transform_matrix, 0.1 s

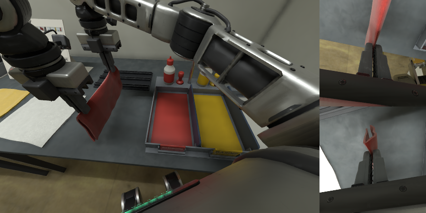R 534 21 986, 0 0 -100, -42 -91 0, 4. L 353 106 986, 0 0 -100, -42 -91 0, 4. Base. Head -20 50. Camera 112 -26 1211, 60 -22 -77, -34 -94 0
right matrix: 0.907 -0.420 0.002 0.534 -0.420 -0.907 0.001 0.021 0.001 -0.002 -1.000 0.986; gripper: 0.004
left matrix: 0.906 -0.423 0.002 0.353 -0.423 -0.906 0.002 0.106 0.001 -0.003 -1.000 0.986; gripper: 0.004
base: 0.000 0.000 0.000
head: -0.348 0.873

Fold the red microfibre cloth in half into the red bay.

right matrix: 0.907 -0.422 0.000 0.531 -0.422 -0.907 0.000 -0.003 0.000 0.000 -1.000 0.993; gripper: 0.003
left matrix: 0.906 -0.424 0.002 0.347 -0.424 -0.906 0.002 0.082 0.001 -0.002 -1.000 0.993; gripper: 0.003
